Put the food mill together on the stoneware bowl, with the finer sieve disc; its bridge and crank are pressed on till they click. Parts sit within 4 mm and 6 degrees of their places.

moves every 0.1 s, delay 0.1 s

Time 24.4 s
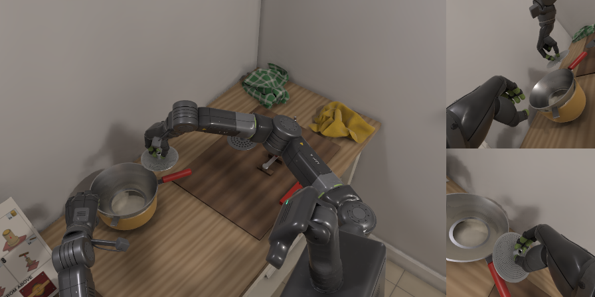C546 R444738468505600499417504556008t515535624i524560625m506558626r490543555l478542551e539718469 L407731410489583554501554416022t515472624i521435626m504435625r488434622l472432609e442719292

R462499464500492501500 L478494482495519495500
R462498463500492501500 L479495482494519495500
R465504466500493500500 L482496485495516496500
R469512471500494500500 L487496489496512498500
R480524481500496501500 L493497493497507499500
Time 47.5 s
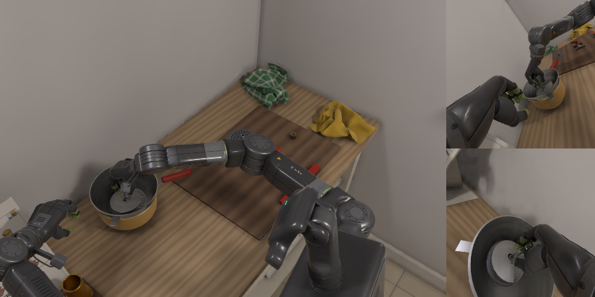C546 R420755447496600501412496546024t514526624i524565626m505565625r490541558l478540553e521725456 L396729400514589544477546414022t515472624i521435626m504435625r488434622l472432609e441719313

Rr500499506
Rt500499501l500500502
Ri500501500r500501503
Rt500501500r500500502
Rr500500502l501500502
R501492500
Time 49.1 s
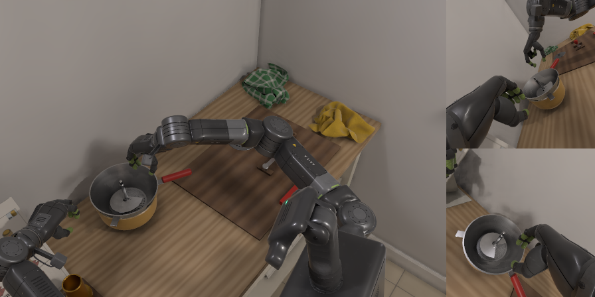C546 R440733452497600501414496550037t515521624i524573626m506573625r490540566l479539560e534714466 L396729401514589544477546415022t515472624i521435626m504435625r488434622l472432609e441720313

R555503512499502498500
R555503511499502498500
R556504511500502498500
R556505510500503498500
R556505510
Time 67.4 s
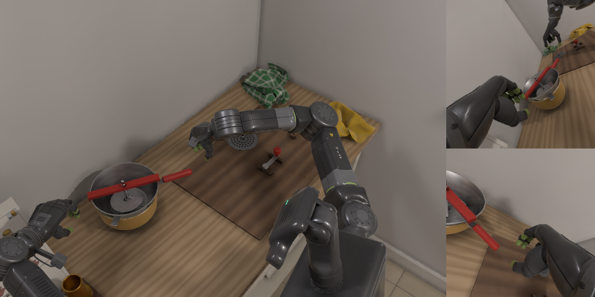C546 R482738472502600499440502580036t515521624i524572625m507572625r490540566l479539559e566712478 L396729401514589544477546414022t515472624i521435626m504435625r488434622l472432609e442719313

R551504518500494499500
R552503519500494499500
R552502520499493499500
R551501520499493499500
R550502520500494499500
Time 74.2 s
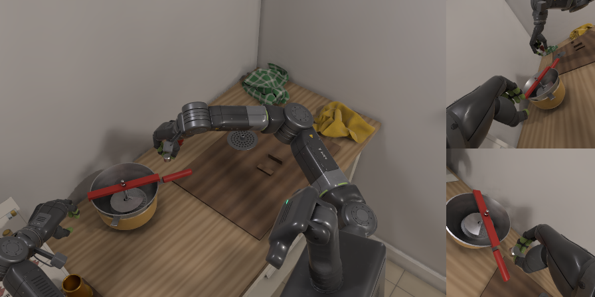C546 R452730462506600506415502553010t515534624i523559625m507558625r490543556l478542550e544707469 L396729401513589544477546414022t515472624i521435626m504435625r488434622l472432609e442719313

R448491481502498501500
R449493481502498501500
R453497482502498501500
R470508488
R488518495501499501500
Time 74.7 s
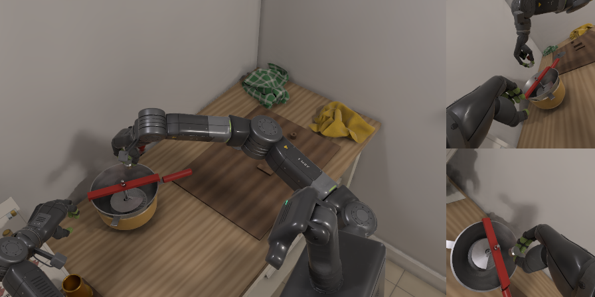C546 R425727452506599508414501550010t515534624i523559625m507558625r490543556l478542550e520703450 L396729400514589544477546414022t515472624i521435626m504435625r488434622l472432609e442719313

R499519501t504521493m498488494
R502513502
R502506500
hold
R502499500
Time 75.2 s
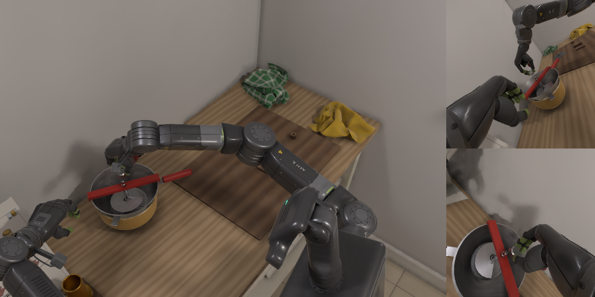C546 R422735451506599509413500549010t516533624i523560625m506557625r490543556l478542550e518707450 L396729401514589544477546414022t515472624i521435626m504435625r488434622l472432609e442719313

hold
Rt502522492
hold
hold
R502498501
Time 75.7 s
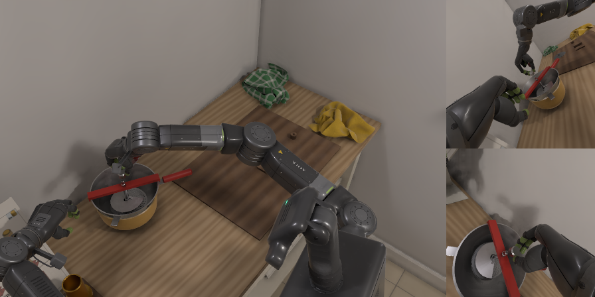C546 R422735451505599509413500549010t515533624i523560625m506557625r490543556l478542550e519707450 L396729400514589544477546414022t515472624i521435626m504435625r488434622l472432609e442719313

R503498501
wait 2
R501499500
hold
R501500499t501521492
R501502498
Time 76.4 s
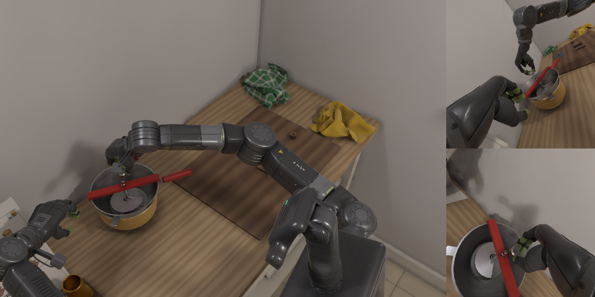C546 R422735451505599509413500549010t515533624i523560625m506557625r490543556l478542550e519707450 L396729400514589544477546415022t515472624i521435626m504435625r488434622l472432609e442719313

R501504497500500499500
R501505497501500499500
R501504498
R501504498
R501505499
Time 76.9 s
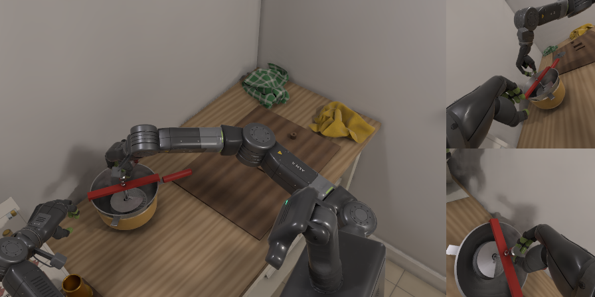C546 R422738450506599510413501549010t515533624i523559625m506557625r490543556l478542550e518708450 L396729400514589544477546415022t515472624i521435626m504435625r488434622l472432609e442719313

R501505500
R502505501
R502504500
R502504500
R501504500
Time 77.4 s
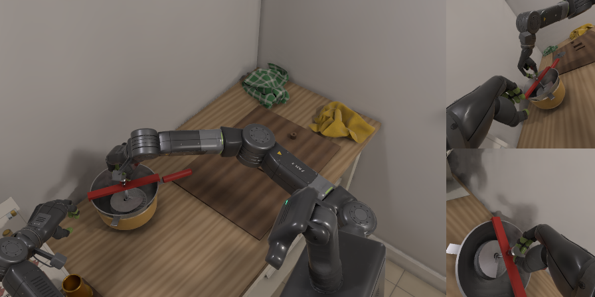C546 R422741450506599510413501550010t515533624i523559625m506557625r490543556l478542550e518709451 L396729400514589544477546415022t515472624i521435626m504435625r488434622l472432609e442719313

R501505500
R501505500
R501498500
hold
hold
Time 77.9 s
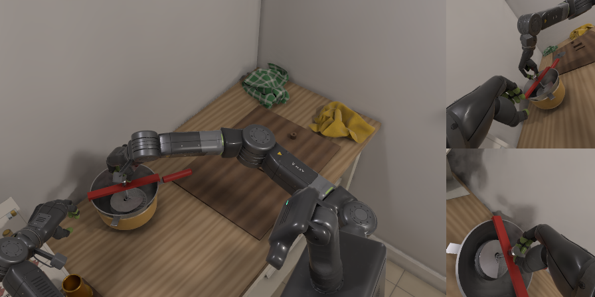C546 R422742450507599510413501550010t515533624i523559625m506557625r490543556l478542550e518710451 L396729400514589544477546414022t515472624i521435626m504435625r488434622l472432609e442719313

R502498500
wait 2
Rt501515495i499493498m500492496
Rt500505499i500498500m500498499
Rt500499500i500501500m500501500
Rt500499500i500501500m499501500
Rt500498500i500502500m500502500
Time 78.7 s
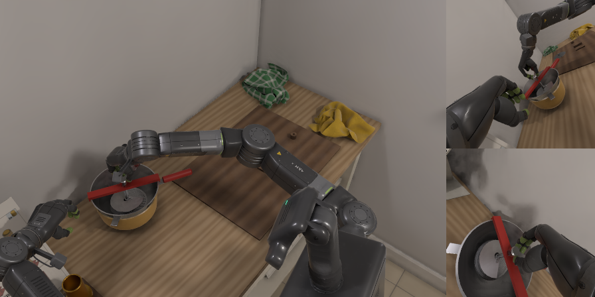C546 R422742450506599510413501550015t515531625i523561625m506559625r490543556l478542550e518710451 L396729400514589544477546415022t515472624i521435626m504435625r488434622l472432609e442719313

Rt500498500i500502500m500502500
Rt500494500i500506500m500508500r500499502l500499501
Rt500490500i500512500m500513500r500499504l500499503
Rt500488500i500514500m500515500l501498506
Ri500509500r500499506l501499504
hold
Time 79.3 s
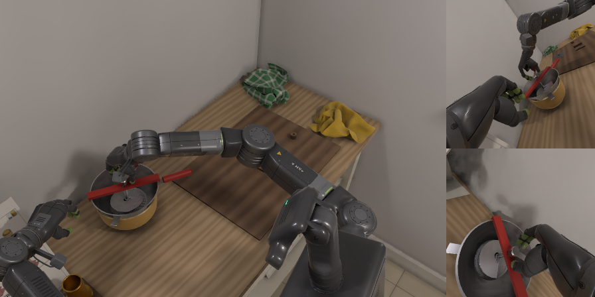C546 R422742450506599510413501550043t514518625i523576625m506576625r490541561l478540556e518710451 L396729400514589544477546414022t515472624i521435626m504435625r488434622l472432609e442719313

Rt501498500r500499505l500500502
Rr500500502
Rr500500502l500500502
hold
Rl500500501
R502496500
R502486499
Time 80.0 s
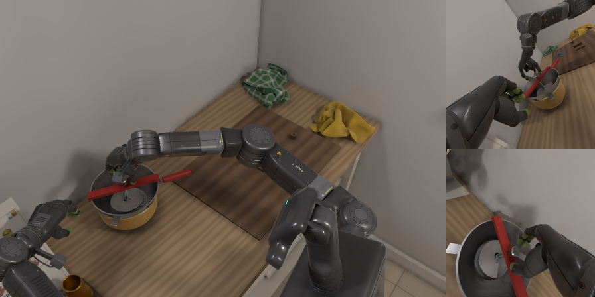C546 R422742450506599510413501550045t515517625i523577625m506577625r490540566l478540558e518710451 L396729400514589544477546415022t515472624i521435626m504435625r488434622l472432609e442719313

R502473499l501499501
R505462502499500500500
R510458507
R519464515497500501500
R528472522495500501500
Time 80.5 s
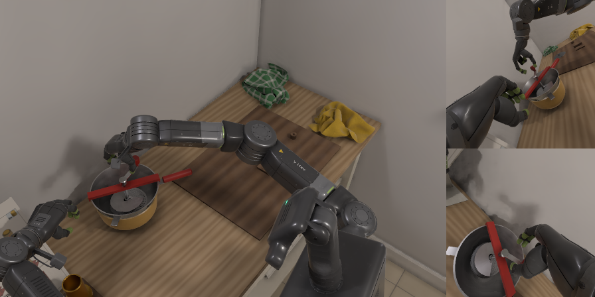C546 R423728451507599509413501549045t515517625i523577625m506577625r490540566l479539559e519703448 L396729400514589544477546415022t515472624i521435626m504435625r488434622l472432609e442719313

R534480527494500501500
R533483527495500501500
R527487521496500501500
R518491513497500501500
R509495506
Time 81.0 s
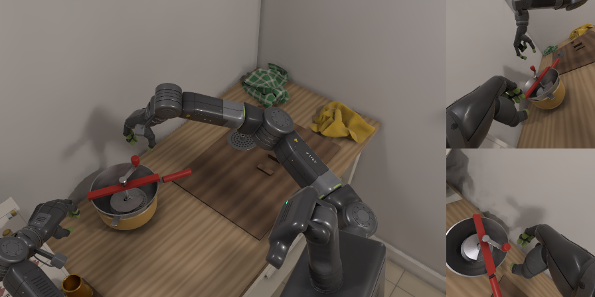C546 R437718463504600501413503549045t515517625i523577625m506577625r490540566l479539559e531701459 L396729401514589544477546414022t515472624i521435626m504435625r488434622l472432609e442719313

hold
hold
R501499499
hold
hold
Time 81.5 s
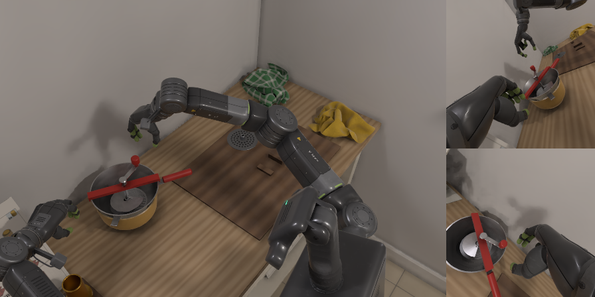C546 R439717465504600499413504549045t515517625i523577625m506577625r490540566l479539559e533701461 L396729401514589544477546414022t515472624i521435626m504435625r488434622l472432609e442719313

hold
R501499499
hold
hold
R501499499
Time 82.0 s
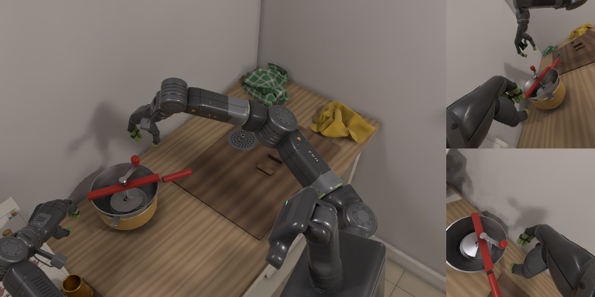C546 R439717464504600499413504549045t515517625i523577625m506577625r490540566l479539559e533701461 L396729401514589544477546414022t515472624i521435626m504435625r488434622l472432609e442719313

done
